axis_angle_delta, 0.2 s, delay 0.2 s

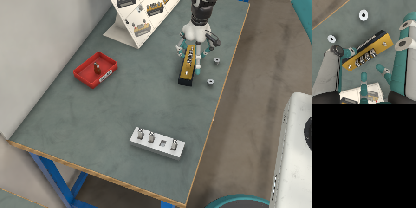R 486 -444 945, 6 1 -100, 99 11 6, 68, tips 0 -41 147, 113 -37 129, 25 34 147, -25 34 147, -111 -36 131. Base. Camera 305 443 1783, 21 -57 -80, -94 -35 0

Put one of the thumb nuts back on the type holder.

position: -2.9 -2.1 0.6; rotation: -0.14 0.63 -0.76 2.4; gripper: 3.9; thumb: 0.0 1.2 0.0; index: 0.0 0.0 0.0; middle: -0.9 -1.3 0.0; ring: 1.0 -1.3 0.0; little: -0.2 -0.1 -0.2
base: 0.0 0.0 0.0
